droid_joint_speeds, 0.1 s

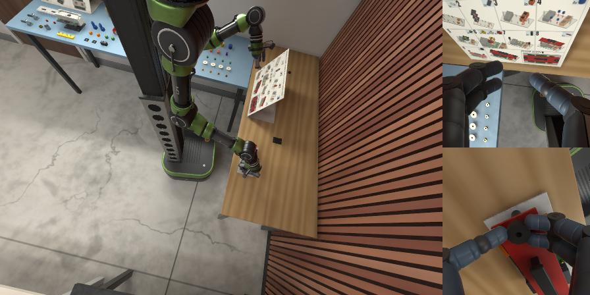R joints 17 -11 88 -14 -40 -158, 411 -336 43, -3 2 -100, -86 52 4, 18, tips 0 -18 129, 12 17 131, -12 18 131. L joints 0 -14 142 31 -109 86, 404 187 352, 43 16 -89, -14 -96 -24, 32, tips 0 25 146, 12 -24 147, -12 -24 147. Torso joints 838. Base. Camera 168 -653 1069, 7 40 -91, 99 7 11

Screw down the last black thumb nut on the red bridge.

[0.00, 0.00, 0.00, 0.00, 0.00, 0.00, 0.86, 0.000, 0.000, 0.000, 0.000, 0.016, -0.006, 0.000, 0.012, -0.004, 0.00, 0.00, 0.00, 0.00, 0.00, 0.00, 0.75, 0.000, 0.000, 0.000, 0.000, 0.000, 0.000, 0.000, 0.000, 0.000, 0.000, 0.000, 0.000, 0.00]
